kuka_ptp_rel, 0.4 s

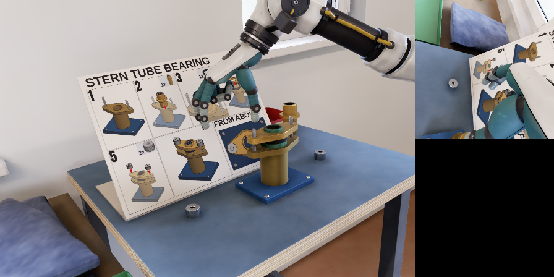R joints 6 30 117 36 -82 -1, 452 -307 175, 0 0 -100, 96 29 0, 80, tips 15 -1 125, 24 94 125, 6 95 126, -10 40 66, -22 39 59. Torso joints 457. Base. Camera 340 350 383, 22 -91 -34, -98 -20 -9

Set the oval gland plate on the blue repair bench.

PTP_REL {A1 -7.13, A2 3.90, A3 5.71, A4 -8.59, A5 1.47, A6 18.73}
